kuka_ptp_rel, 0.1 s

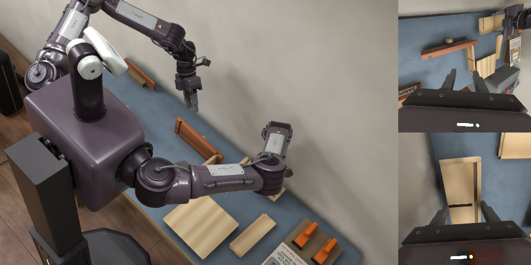R joints 88 39 -114 67 -64 8 29, 573 -309 52, 1 1 -100, -100 -1 -1, 74. L joints 119 26 -128 96 -34 40 -25, 494 12 241, -15 -48 -86, -25 -83 50, 40. Torso joints 820. Base. Camera -321 -585 1367, 52 35 -78, 68 -72 13

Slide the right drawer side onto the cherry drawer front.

R: PTP_REL {A1 2.34, A2 3.30, A3 0.27, A4 6.35, A5 1.18, A6 0.53, A7 -1.09}
R: GRIP(64.5)
L: PTP_REL {A1 0.18, A2 -0.18, A3 0.03, A4 -0.26, A5 -0.13, A6 0.47, A7 -0.23}
SET_torso({t1 -1.7})
